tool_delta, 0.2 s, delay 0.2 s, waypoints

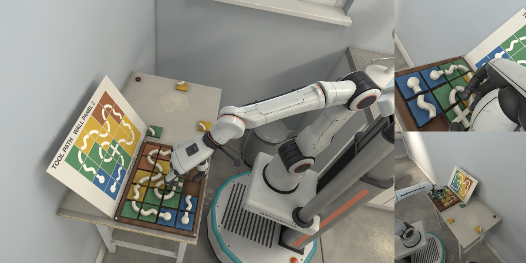R 52 853 462, -1 100 -4, -94 -2 -34, 29, tips 23 32 158, 23 102 161, 9 62 104, -14 59 90, -31 56 81. Base. Camera 930, 9 77 63, 99 -11 0

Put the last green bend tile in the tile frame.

R416496496505498520537t499472518i499527517m500500500r500499503l501500503 B500500500
